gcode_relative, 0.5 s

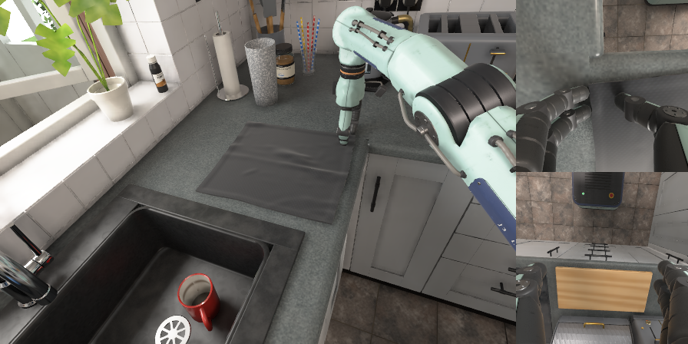R 528 65 1259, 0 0 -100, 0 100 0, 152, tips 0 -92 177, 15 90 178, -15 90 178. L 634 668 938, -1 0 -100, -100 -2 1, 34, tips 0 29 176, 15 -27 178, -15 -27 178. Camera -76 560 1449, 64 38 -67, 40 -91 -13

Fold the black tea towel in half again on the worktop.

T1 G91 G1 X0.0 Y-0.1 Z0.0
T2 G91 G1 X-7.0 Y0.0 Z0.7 A0.0 B-0.9 C0.4 S17.5
T2 M100 (thumb) 0.0 -8.2 0.2
T2 M100 (index) 0.0 7.5 0.0
T2 M100 (middle) 0.0 7.7 0.0
